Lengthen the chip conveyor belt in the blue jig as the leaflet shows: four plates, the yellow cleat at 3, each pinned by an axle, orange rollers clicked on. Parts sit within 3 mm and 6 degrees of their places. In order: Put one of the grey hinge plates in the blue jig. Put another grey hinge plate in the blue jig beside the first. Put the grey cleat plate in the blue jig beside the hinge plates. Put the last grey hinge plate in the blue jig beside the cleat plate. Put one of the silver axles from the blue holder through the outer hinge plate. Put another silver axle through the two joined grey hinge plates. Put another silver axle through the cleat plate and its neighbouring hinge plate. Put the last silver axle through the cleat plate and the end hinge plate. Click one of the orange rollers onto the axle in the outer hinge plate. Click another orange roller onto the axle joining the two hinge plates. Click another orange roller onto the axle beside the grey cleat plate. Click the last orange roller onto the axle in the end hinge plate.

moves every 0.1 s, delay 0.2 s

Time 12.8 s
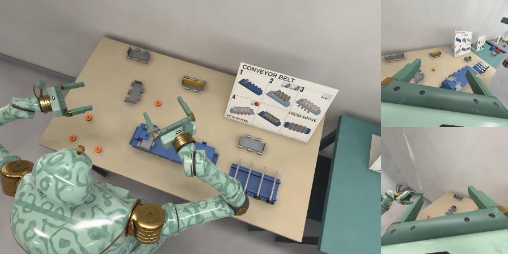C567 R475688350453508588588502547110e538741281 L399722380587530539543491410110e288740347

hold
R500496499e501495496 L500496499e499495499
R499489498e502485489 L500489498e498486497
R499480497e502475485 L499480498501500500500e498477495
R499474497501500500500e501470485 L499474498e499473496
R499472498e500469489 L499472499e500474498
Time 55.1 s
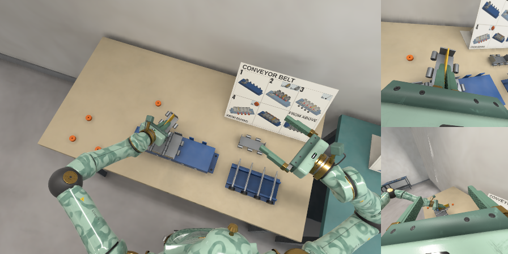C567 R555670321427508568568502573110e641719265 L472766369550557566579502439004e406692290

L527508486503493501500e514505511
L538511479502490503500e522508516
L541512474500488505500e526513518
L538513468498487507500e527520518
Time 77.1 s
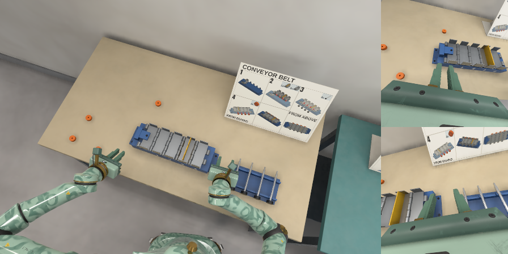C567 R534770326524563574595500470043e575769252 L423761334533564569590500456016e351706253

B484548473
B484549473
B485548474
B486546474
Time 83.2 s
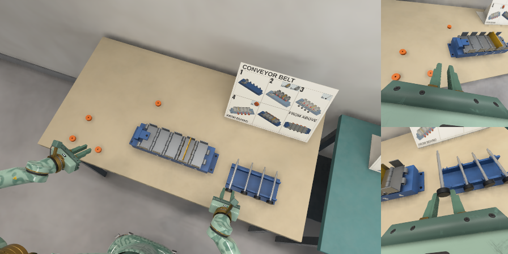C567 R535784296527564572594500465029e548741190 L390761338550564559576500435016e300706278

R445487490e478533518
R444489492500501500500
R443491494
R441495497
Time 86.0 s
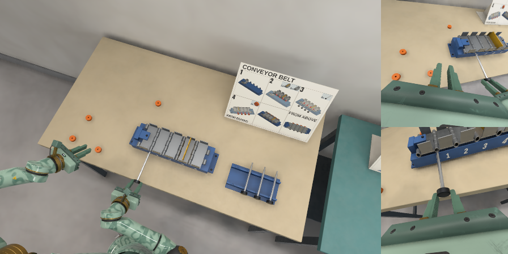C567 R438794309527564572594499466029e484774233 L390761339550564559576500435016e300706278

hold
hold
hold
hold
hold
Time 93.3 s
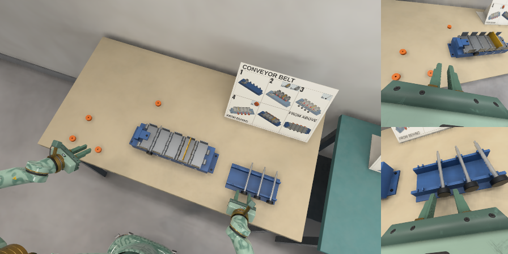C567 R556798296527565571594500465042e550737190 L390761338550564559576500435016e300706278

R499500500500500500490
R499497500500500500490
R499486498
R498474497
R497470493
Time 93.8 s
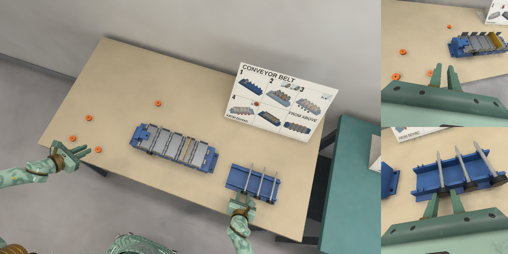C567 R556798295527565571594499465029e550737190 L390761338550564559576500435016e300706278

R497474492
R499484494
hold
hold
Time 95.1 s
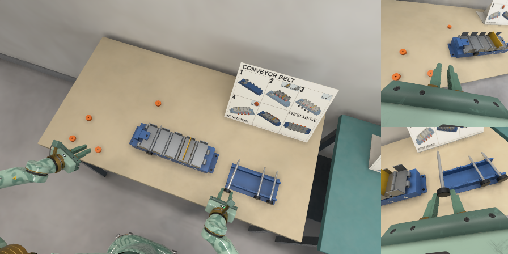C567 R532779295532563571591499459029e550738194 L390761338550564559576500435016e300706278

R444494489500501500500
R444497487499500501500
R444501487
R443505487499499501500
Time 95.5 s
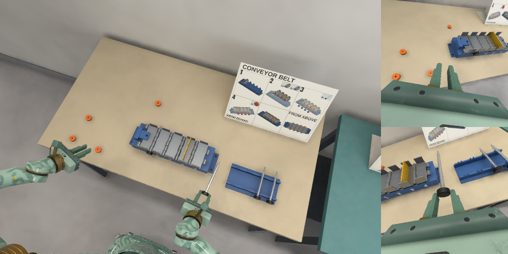C567 R509775292534563570590499457029e542750204 L390761338550564559576500435016e300706278

R443508491499498502500
R444512495499497502500
R445516501499497501500
R446520506500496501500e461515520
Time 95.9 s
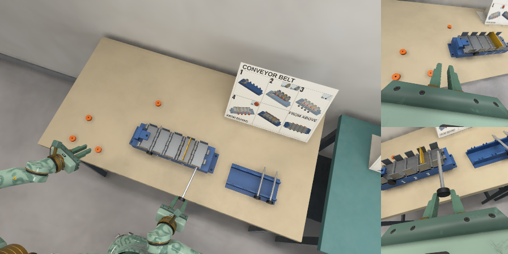C567 R485777287532565569591500458029e526766213 L390761338550564559576500435016e300706278

R450522514500496500500e469506523
R455523519500496500500e473501525
R463521521500496500500
R472517519
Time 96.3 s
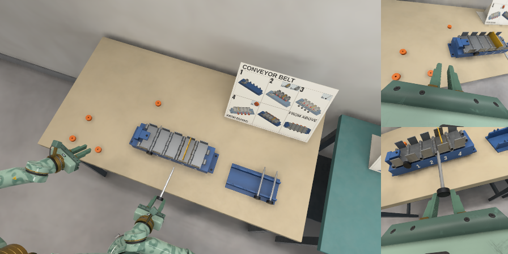C567 R463785290528566570593500462029e508773222 L390761338550564559576500435016e300706278

R485509511
R495503504501499501500
hold
hold
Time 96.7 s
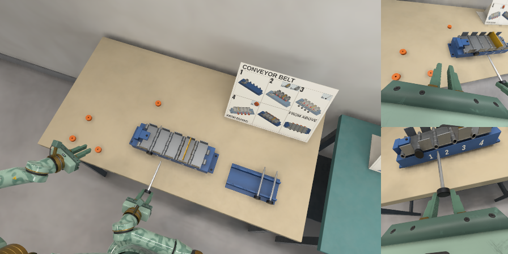C567 R450792297526566571594500465029e500772230 L390761339550564559576500435016e300706278

R501499499
hold
hold
hold
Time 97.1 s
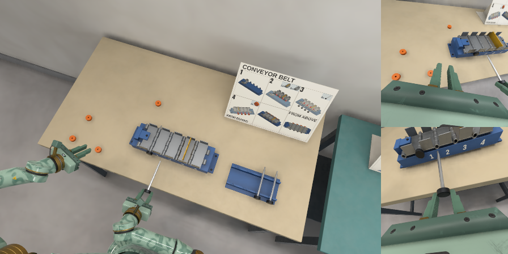C567 R450792297525565571594501466029e501772230 L390761338550564559576500435016e300706278

R503502507501500499500
R506504513502499498500
R506502514
R505500512
R504499511
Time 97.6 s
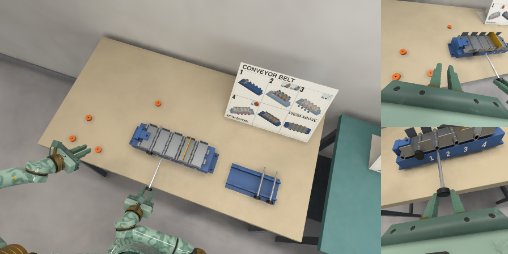C567 R452794301526564572594500467029e503770232 L390761339550564559576500435016e300706278

R504499509
R502498506
R501498502
hold
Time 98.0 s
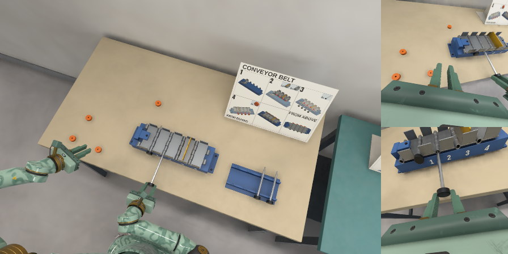C567 R454794305526564572594500467029e504768234 L390761339550564559576500435016e300706278

hold
R503500506
R505500514
R507499520
R509499524
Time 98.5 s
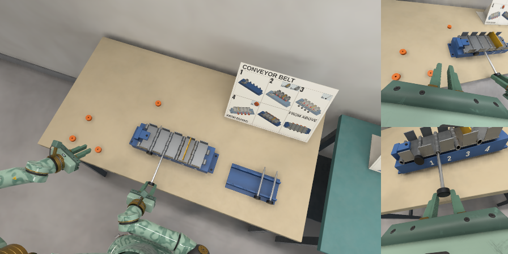C567 R454794306526564572594500467029e504767235 L390761338550564559576500435016e300706278

R511499527
R512499531
R512499532
R512499531
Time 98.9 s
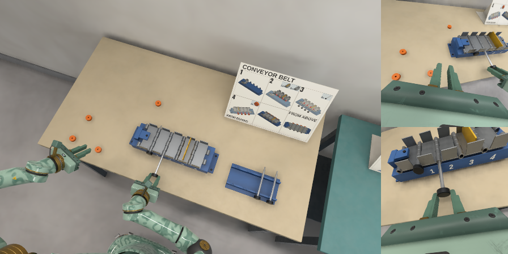C567 R459794318526564572594500467029e506761241 L390761338550564559576500435016e300706278

R511499527
R509499522
R507500517
R505500513
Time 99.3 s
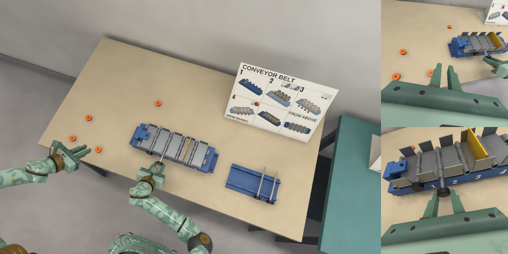C567 R463794330526564572594500467029e506757246 L390761338550564559576500435016e300706278

R503500506
R501500502
hold
hold
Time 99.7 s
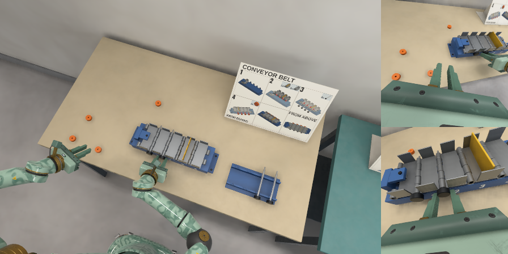C567 R465794335526564572594500467029e505754248 L390761338550564559576500435016e300706278

R500500500500500500513
hold
hold
hold
hold
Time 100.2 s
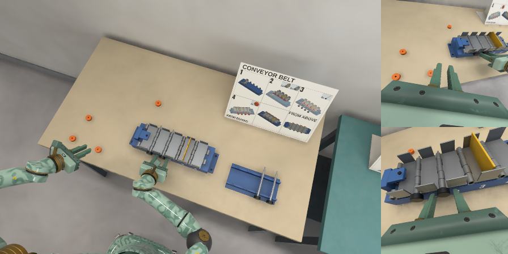C567 R465794335526564572594500467042e505754248 L390761338550564559576500435016e300706278

hold
R500495493e505499498
R499488480e510502493
R510483471
R527484469
R542487471
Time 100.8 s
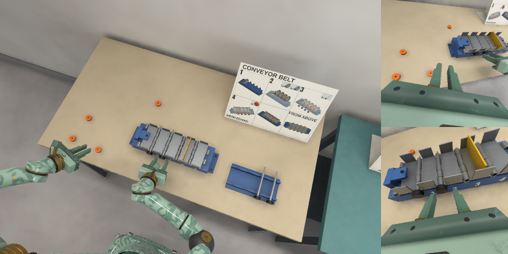C567 R465790330525564573594500467042e507755247 L390761339550564559576500435016e300706278

R549489474
R551490477
R552491479500500499500
R553491480500499499500
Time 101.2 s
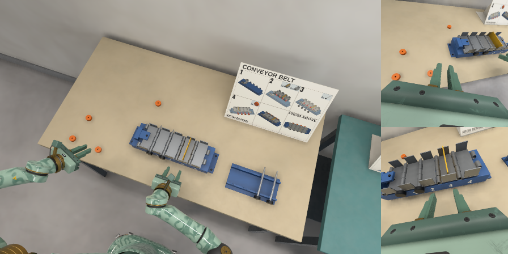C567 R482785318525564573594500467042e523754236 L390761338550564559576500435016e300706278

R553492482
R554494483499499500500
R553496484
R553497484
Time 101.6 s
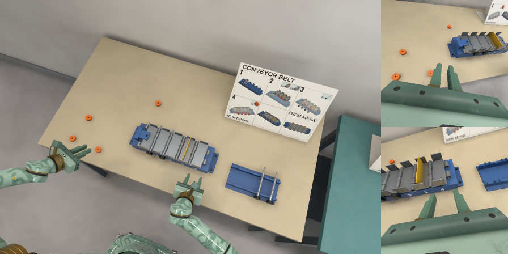C567 R505781310525564573595499468042e540746221 L390761338550564559576500435016e299706278

R553498484
R554499484
R553501484500499500500
R553504484
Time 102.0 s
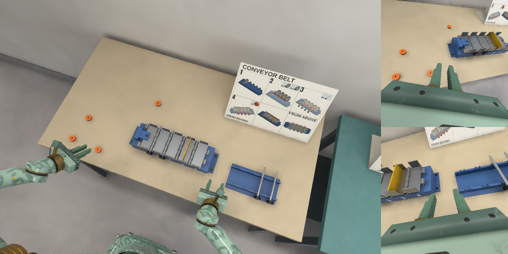C567 R527780304524564573595499469042e550735204 L390761338550564559576500435016e299706278

R553506483500500500500
R552508481500502500500
R550511480
R545513480500502500500
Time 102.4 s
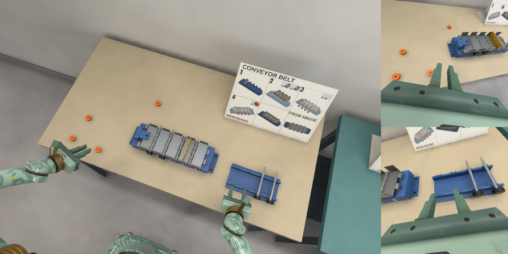C567 R550783297524564573595499469042e554727191 L390761338550564559576500435016e299706278

R537513481499502500500
R524509486499502500500
R511504493
hold
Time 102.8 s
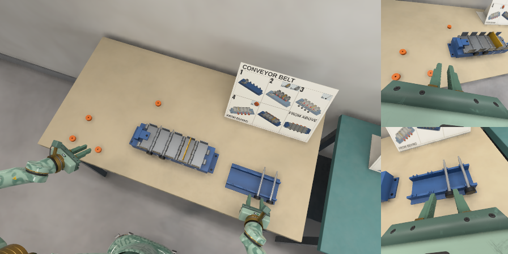C567 R568788289526565571594499466042e554723184 L390761338550564559576500435016e300706278

hold
hold
hold
R500511503501500500500
R501523507
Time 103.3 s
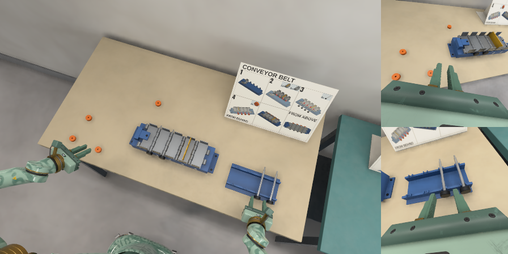C567 R569788288527565571594499465042e554722183 L390761338550564559576500435016e300706278

R501525507
R501520506
R501510503
hold
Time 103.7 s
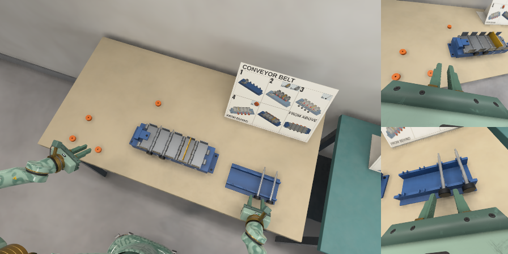C567 R570797290526564572594500466042e553727186 L390761339550564559576500435016e300706278

hold
R500500500500501500460
R500500500500501500460
R500500500500500500460
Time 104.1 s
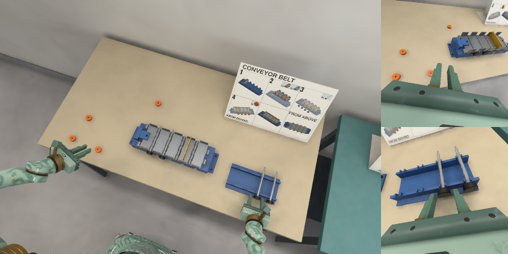C567 R570799291527564572594500465042e553729188 L390761338550564559576500435016e300706278

hold
R500497499
R499486498
R498474497
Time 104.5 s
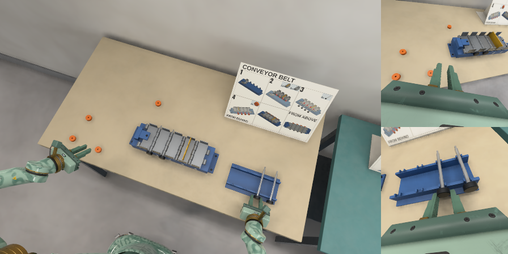C567 R570799291527564572594500465029e553729188 L390761338550564559576500435016e300706278

R497470494
R497474492
R498484494
hold
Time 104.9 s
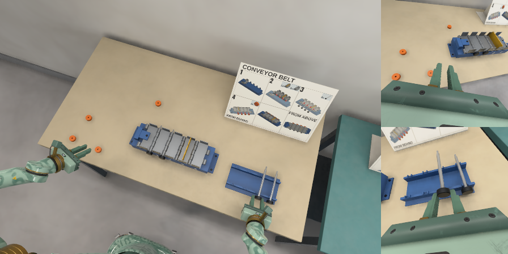C567 R569789289527565571594499465029e554724185 L390761338550564559576500435016e300706278

hold
R500499500501500500500
hold
hold
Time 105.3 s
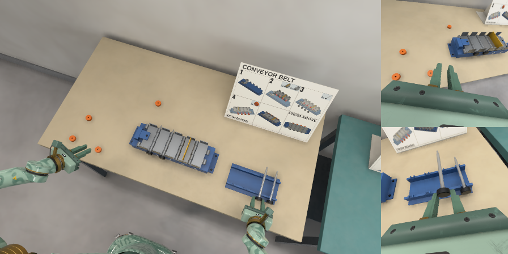C567 R569787288527565571594500465029e554722183 L390761339550564559576500435016e300706278

R485496500499503500500
R468492500498506500500
R456489499498508500500
R450489498499508500500
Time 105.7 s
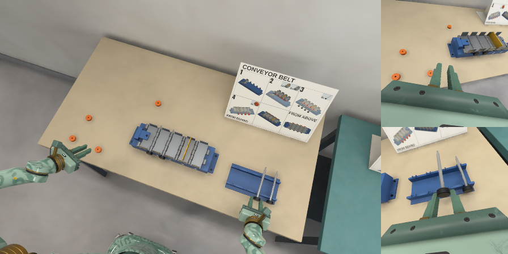C567 R565786288529565570593500462029e554722183 L390761338550564559576500435016e300706278

R447490496500507499500e499510515
R446492495502505499500
R446493494503504498500
R445495493503504498500
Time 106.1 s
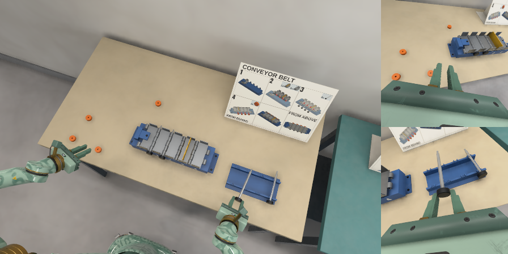C567 R544782287537566566588498452029e554725187 L390761338550564559576500435016e300706278

R445496493503503498500
R445498493504502498500
R445499494504501498500
R445501495504500498500
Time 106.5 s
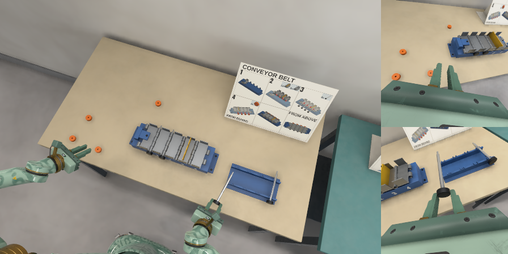C567 R521780284542562567585498448029e551736196 L390761338550564559576500435016e300706278

R444503496503499499500e467543528
R444505498503498499500e462541526
R444508501501496499500
R445511505500494500500
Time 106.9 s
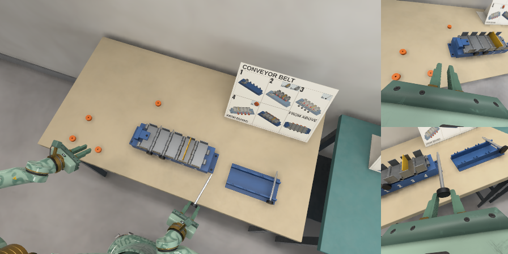C567 R498781282543557570586499448029e539753207 L390761338550564559576500435016e300706278

R447515510498492502500
R452519515495490503500
R462519518494490504500
R474516517494491504500e494492523
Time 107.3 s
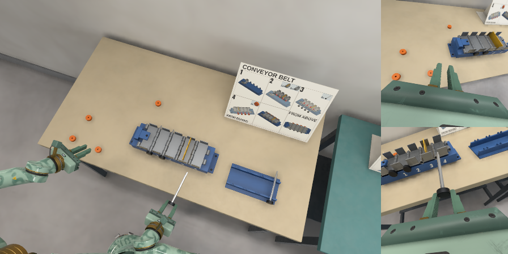C567 R475786285536559572590499456029e522767217 L390761338550564559576500435016e300706278

R487509511496495503500e500492515
R496503504
hold
R501499499500499500500
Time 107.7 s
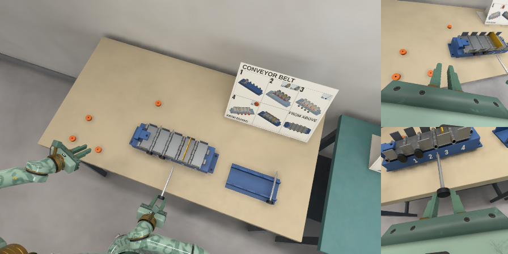C567 R465792291526566571594500465029e518766226 L390761339550564559576500435016e300706278

hold
hold
hold
R503502508503501499500
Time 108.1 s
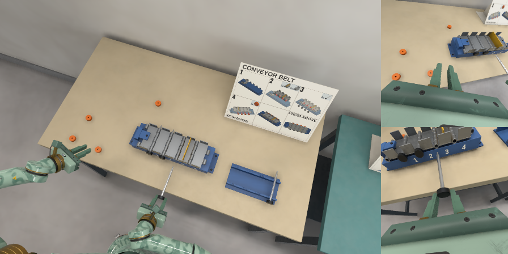C567 R466792291525566571594500466029e518765226 L390761339550564559576500435016e300706278

R506505515505501498500
R506504516504500498500
R505501514
R504499512501500500500
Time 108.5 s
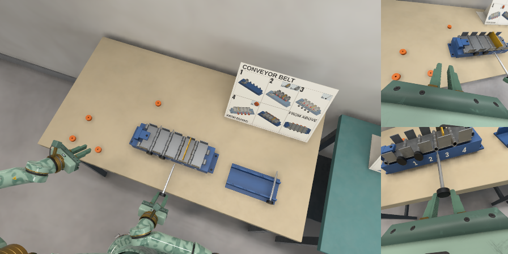C567 R467794295527562573594500465029e519764227 L390761338550564559576500435016e300706278

R504499511
R503499507
hold
hold
